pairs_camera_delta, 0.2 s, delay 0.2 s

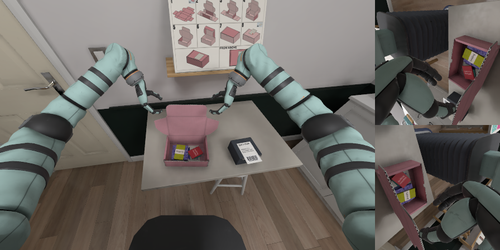R 106 -84 520, -67 21 71, 0 96 -29, 44, tips 13 11 105, 18 68 105, 3 68 105. L -117 -85 521, 68 23 70, 1 -95 30, 44, tips 13 -11 104, 18 -68 105, 4 -68 105. Base. Head 0 42. Camera 1392, 0 -67 -74

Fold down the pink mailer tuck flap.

R: position x=-12 y=+4 z=+13 rotation rx=+0.0 ry=+0.2 rz=+0.2 grip=-7 thumb thumb_x=+0 thumb_y=+5 thumb_z=+0 index index_x=+0 index_y=-3 index_z=+0 middle middle_x=+0 middle_y=-2 middle_z=+0 | L: position x=+13 y=+5 z=+13 rotation rx=+0.0 ry=-0.3 rz=-0.1 grip=-6 thumb thumb_x=+0 thumb_y=-5 thumb_z=+0 index index_x=+0 index_y=+3 index_z=+0 middle middle_x=+0 middle_y=+1 middle_z=+0 | head pan=+0.0 tilt=+0.1
